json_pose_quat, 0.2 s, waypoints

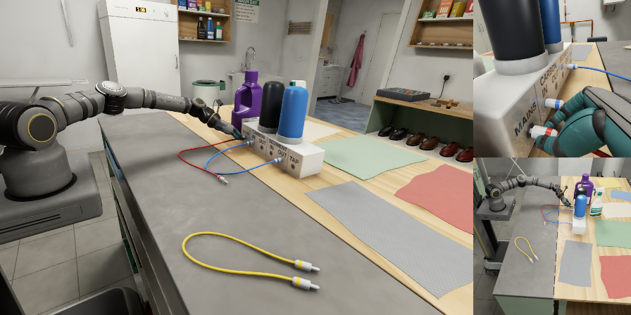R 715 57 896, 76 -7 -65, -9 -100 0, 1, tips 13 30 104, 13 50 105, 6 37 52. Base. Camera 164 -713 1248, 52 74 -42, 83 -55 5
{"arm": {"position": [0.715, 0.057, 0.896], "rotation": [0.020, 0.906, -0.042, 0.420], "gripper": 0.001, "thumb": [0.013, 0.030, 0.104], "index": [0.013, 0.050, 0.105], "middle": [0.006, 0.037, 0.052]}, "base": [0.000, 0.000, 0.000]}

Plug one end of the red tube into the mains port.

{"arm": {"position": [0.722, 0.058, 0.896], "rotation": [0.019, 0.906, -0.043, 0.422], "gripper": 0.000, "thumb": [0.017, 0.052, 0.094], "index": [0.017, 0.026, 0.093]}, "base": [0.000, 0.001, 0.000]}
